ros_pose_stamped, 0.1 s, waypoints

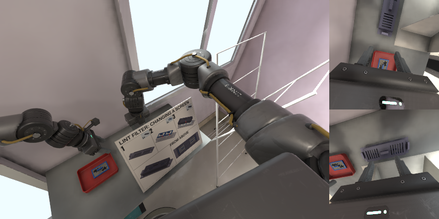R 561 -61 1021, 9 2 -100, 28 -96 0, 58. L 510 119 1019, 12 -40 -91, -96 -28 0, 60. Base. Camera 124 -30 1591, 64 -26 -73, -38 -93 0
right_pose: {position: {x: 0.5614, y: -0.0613, z: 1.0213}, orientation: {x: -0.989, y: -0.141, z: -0.046, w: 0.006}}
right_gripper: {position: 0.0579}
left_pose: {position: {x: 0.5102, y: 0.1195, z: 1.0189}, orientation: {x: 0.782, y: -0.586, z: 0.172, w: 0.128}}
left_gripper: {position: 0.0599}
base: {forward: 0.0000, left: 0.0000, turn_left: 0.000}

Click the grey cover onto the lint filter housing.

finished: true
